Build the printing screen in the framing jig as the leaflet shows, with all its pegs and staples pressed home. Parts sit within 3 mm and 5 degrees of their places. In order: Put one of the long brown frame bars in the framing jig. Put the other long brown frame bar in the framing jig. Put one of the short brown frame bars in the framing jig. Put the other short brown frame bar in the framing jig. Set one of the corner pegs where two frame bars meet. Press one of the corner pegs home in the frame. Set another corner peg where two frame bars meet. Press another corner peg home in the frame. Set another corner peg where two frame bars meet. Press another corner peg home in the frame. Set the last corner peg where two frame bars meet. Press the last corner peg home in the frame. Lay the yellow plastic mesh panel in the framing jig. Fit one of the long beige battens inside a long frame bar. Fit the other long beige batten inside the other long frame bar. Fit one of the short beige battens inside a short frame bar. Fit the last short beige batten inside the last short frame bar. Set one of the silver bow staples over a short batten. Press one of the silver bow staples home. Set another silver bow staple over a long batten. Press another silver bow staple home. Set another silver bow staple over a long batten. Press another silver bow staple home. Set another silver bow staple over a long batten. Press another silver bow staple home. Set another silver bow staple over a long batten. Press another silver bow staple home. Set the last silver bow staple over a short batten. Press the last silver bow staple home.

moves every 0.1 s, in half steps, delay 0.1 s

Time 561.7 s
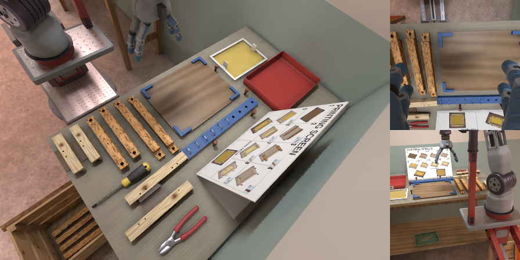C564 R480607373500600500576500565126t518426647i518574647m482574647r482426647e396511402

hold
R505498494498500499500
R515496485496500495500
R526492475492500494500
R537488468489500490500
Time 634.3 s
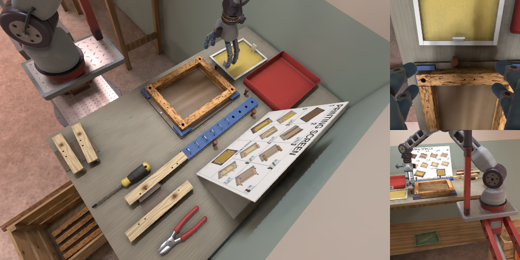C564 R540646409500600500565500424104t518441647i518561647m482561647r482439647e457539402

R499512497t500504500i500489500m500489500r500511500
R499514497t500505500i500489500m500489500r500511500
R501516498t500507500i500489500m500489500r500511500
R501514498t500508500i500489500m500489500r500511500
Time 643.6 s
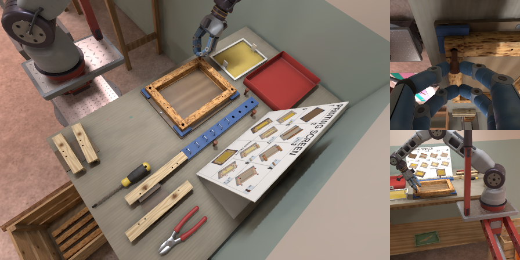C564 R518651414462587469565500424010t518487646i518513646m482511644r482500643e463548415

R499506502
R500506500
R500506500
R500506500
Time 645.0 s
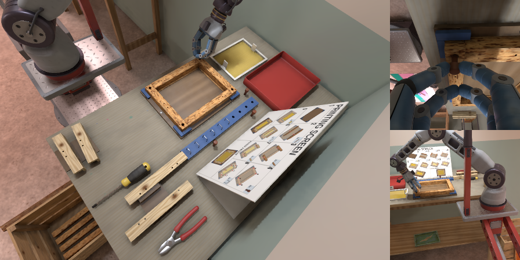C564 R518654414463587469565500424009t518487646i518512646m482511644r482500643e464549415

R500512500t500518492i500475487m500482491r500517490
R500510500t500520490i500472485m500479489r500520488
R500508500t500522489i500469483m500477488r500522486
hold
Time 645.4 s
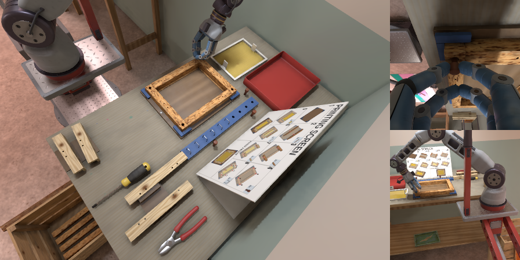C564 R518655415463587469565500424009t518488646i518512646m482511644r482501643e464550415

R498506499m500477487
hold
hold
R499508497t501525487i500464478m500472484r500526482
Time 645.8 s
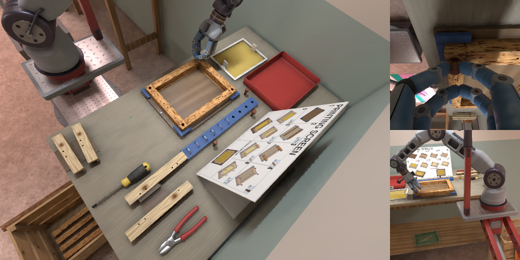C564 R518655415463587469565500424008t518488646i518512646m482511644r482501643e464550415

R499510497t501531481i500457469m500464476r500533473
R499512497t501532480i500456467m500463474r500534471
R498512499500500500500
R498514499t500532480
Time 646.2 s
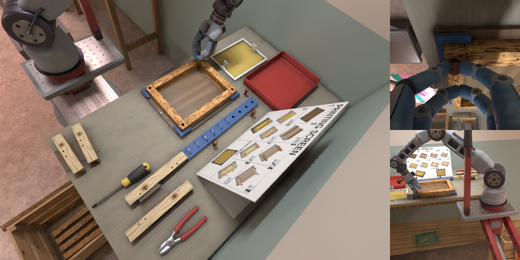C564 R518656415463588469565500424008t519488646i518512645m482510644r482501642e464550415

R499514497
R499514497
hold
hold
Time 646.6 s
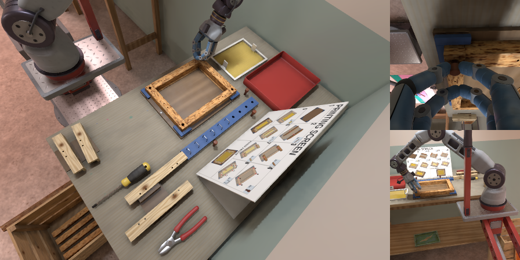C564 R519656415463588469565500424008t518488646i518512645m482510644r482501642e465550415

R496508498t500517492i500474487m500479489r500519488
R496504498t501500500i500499500m500499500r500501500
R496502498t500499500i500500501m500501500r500499500
R497500496i500500499
R498498499t500500499i500500499r500500499
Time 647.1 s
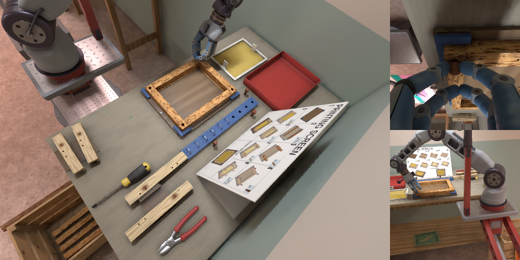C564 R518656414463588469565500424012t518486646i518514646m482513644r482499643e464549415

R500494500i500500499m500500499r500500499
R500488500t500496500i500503500m500504500r500496500
R500482500t500493500i500505500m500506501r500488502
R500482500t500494501i500505501m500506502r500484503
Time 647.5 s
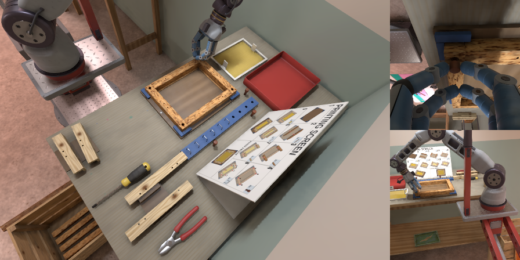C564 R518654414463587469565500424017t518483646i518516646m482515644r482497643e464549415

R500486500t500498501i500503501m500503502r500487503
R500492500r500492502
R500496500m500501501r500496501
hold
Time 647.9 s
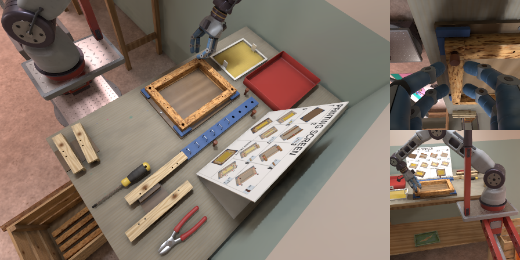C564 R518652414463587469565500424024t518480647i518520647m482519646r482482646e463548415

hold
Rt500502500i500498500m500498500r500501500
Rt500505500i500495500m500495500r500504500
Rt500505500i500495500m500495500
Rt500505500i500495500m500495500r500504500
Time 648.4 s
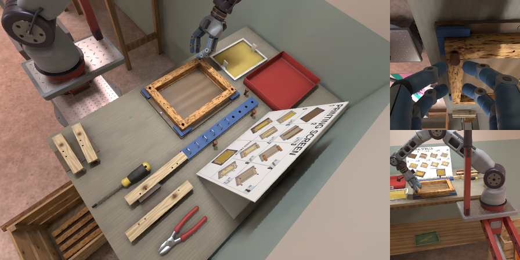C564 R518652414463587469565500424016t518484647i518516647m482516647r482484646e463548415

Rt500505500i500495500m500495500r500504500
Rt500505500i500495500m500495500r500504500
Rt500505500i500495500m500495500r500504500
Rt500505500i500494500m500495500r500504500
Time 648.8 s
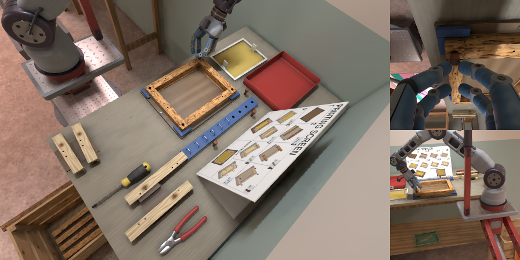C564 R518652414463587469565500424004t518490647i518511647m482511647r482488646e463548415

Rt500505500i500494500m500495500r500504500
Rt500504500i500495500m500495500r500504500
Ri500499499r500505500
Ri500496498m500498499r500501499
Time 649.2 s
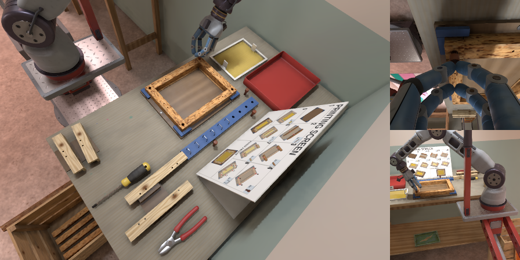C564 R518651414463587469565500424000t518495647i518509647m482506647r482492647e463548415

Rt500507497i500488495m500491495r500508496
hold
Rm500491496r500508497
Rt500507496i500487494m500490496r500509496
Rt500508496i500486494m500489495r500511496
R500502500t500509496i500485493m500488494r500512495
R499504502t500509495i500483492m500487493r500513494
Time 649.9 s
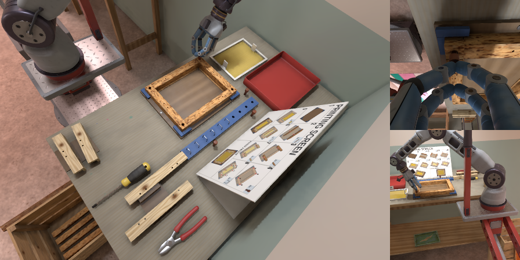C564 R518651414463587469565500424000t518496646i518507647m482504646r482493646e463548415

R499508502t500510495i500482492m500485493r500514493
R499512502t500511494i500481491m500484492r500515492
R499514502t500512494i500480490m500483491r500516492
R497516501i500479489m500482490r500518491
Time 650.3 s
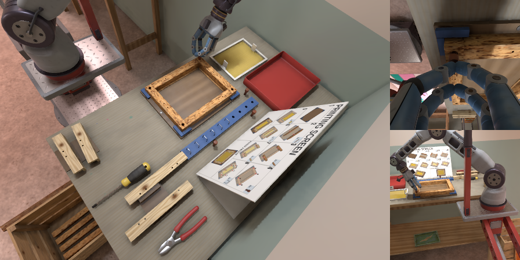C564 R519652414463588469564500424000t518496646i518507647m482504646r482493646e463548415

R497516501t500513493i500478489m500481489r500519490
R497518501t500514492i500477488m500480488r500520489
R498518499t500515492i500476487m500479488r500521489
R497518501t500516491i500474486m500478487r500522488
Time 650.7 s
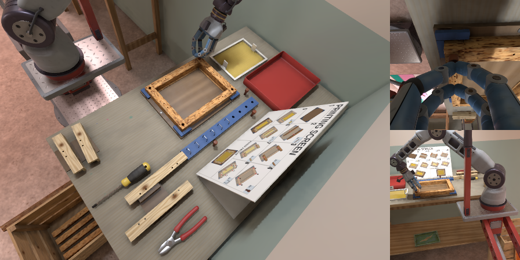C564 R519653414463588469564500424000t518496646i518506646m482504646r482493646e464548415

R497520501i500473485m500476486r500523487
R497520501t501517490i500472484m500475485r500524486
R497522501t501518489i500471483m500474484r500525485
Rt501519489i500470482m500473483r500527484
Rt501520489i500469482
Rt501520488i500468480m500471481r500529482
